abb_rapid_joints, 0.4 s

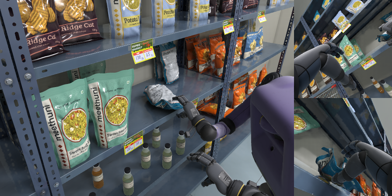R joints 49 4 -48 97 -88 -99 57, 588 -195 981, 54 -80 -27, 13 -23 96, 70, tips 16 -3 105, 26 83 107, 7 83 107. L joints 52 71 -49 121 -57 -5 132, 565 219 974, 63 -56 -53, -42 33 -85, 83, tips 17 11 104, 26 -92 107, 7 -92 107. Torso joints 217. Camera 732 795 1547, 0 -89 -46, -100 0 -1
T_ROB_R: MoveAbsJ [48.5,4.2,-47.7,97.4,-87.5,-99.1,57.2], vmax, fine, tool0;
T_ROB_R: g_MoveTo 70.2;
T_ROB_R: Set_thumb [16.4,-2.6,105.3];
T_ROB_R: Set_index [26.3,83.2,106.6];
T_ROB_R: Set_middle [7.2,83.2,106.6];
T_ROB_L: MoveAbsJ [52.3,71.1,-48.5,121.2,-57.0,-5.0,132.2], vmax, fine, tool0;
T_ROB_L: g_MoveTo 82.6;
T_ROB_L: Set_thumb [16.8,10.8,104.2];
T_ROB_L: Set_index [26.3,-91.8,106.6];
T_ROB_L: Set_middle [7.2,-91.8,106.6];
Set_torso [217.3];

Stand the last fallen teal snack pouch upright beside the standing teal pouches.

T_ROB_R: MoveAbsJ [49.4,6.6,-45.2,94.8,-86.6,-97.5,59.8], vmax, fine, tool0;
T_ROB_R: g_MoveTo 70.3;
T_ROB_R: Set_thumb [16.5,-2.1,105.3];
T_ROB_R: Set_index [26.3,82.5,106.6];
